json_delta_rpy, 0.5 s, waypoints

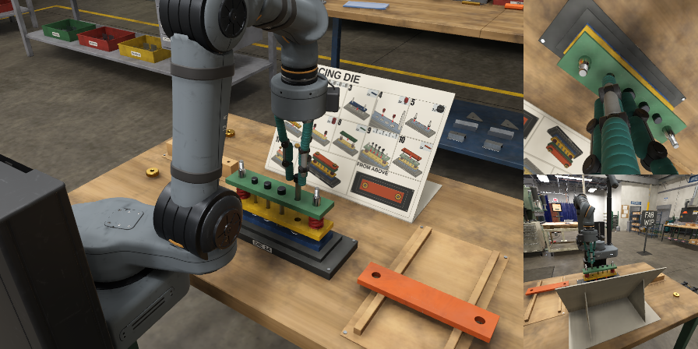R 400 -149 182, 1 0 -100, -100 10 -1, 19. Base. Camera -294 -560 686, 69 50 -53, 57 -82 -3

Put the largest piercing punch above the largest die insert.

{"arm": {"position": {"x": 0.1, "y": 0.2, "z": -12.8}, "rotation": {"roll": -0.3, "pitch": -0.1, "yaw": 0.5}, "grip": 0.09}, "base": {"forward": 0.0, "left": 0.3, "turn_left": 0.0}}
